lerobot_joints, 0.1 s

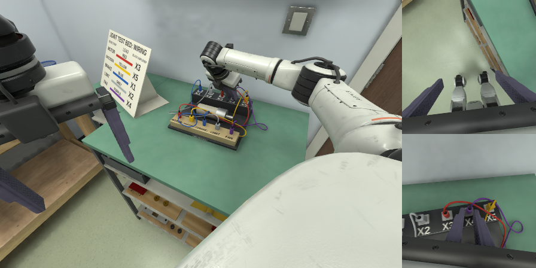R joints 76 56 -75 70 -133 94 -85, 548 -586 86, 6 -57 -82, -99 -11 0, 21. L joints 112 12 -85 95 -67 97 -94, 373 -10 244, 0 0 -100, 0 -100 0, 128. Torso joints 356. Base. Head -40 44. Camera 133 -53 489, 55 -47 -69, -65 -76 0
{"right_j1.pos": 76.1, "right_j2.pos": 55.6, "right_j3.pos": -75.3, "right_j4.pos": 69.7, "right_j5.pos": -133.5, "right_j6.pos": 94.4, "right_j7.pos": -84.5, "right_grip.pos": 16, "left_j1.pos": 112.0, "left_j2.pos": 11.7, "left_j3.pos": -84.7, "left_j4.pos": 95.4, "left_j5.pos": -67.5, "left_j6.pos": 97.2, "left_j7.pos": -93.8, "left_grip.pos": 100, "t1.pos": 356.4, "forward.pos": 0.0, "left.pos": 0.0, "turn_left.pos": 0.0, "pan.pos": -40.2, "tilt.pos": 43.9}

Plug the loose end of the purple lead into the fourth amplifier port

{"right_j1.pos": 78.6, "right_j2.pos": 55.7, "right_j3.pos": -74.7, "right_j4.pos": 72.8, "right_j5.pos": -132.7, "right_j6.pos": 98.8, "right_j7.pos": -84.6, "right_grip.pos": 22, "left_j1.pos": 112.0, "left_j2.pos": 11.8, "left_j3.pos": -84.7, "left_j4.pos": 95.5, "left_j5.pos": -67.5, "left_j6.pos": 97.2, "left_j7.pos": -93.8, "left_grip.pos": 100, "t1.pos": 356.4, "forward.pos": 0.0, "left.pos": 0.0, "turn_left.pos": 0.0, "pan.pos": -40.2, "tilt.pos": 43.9}
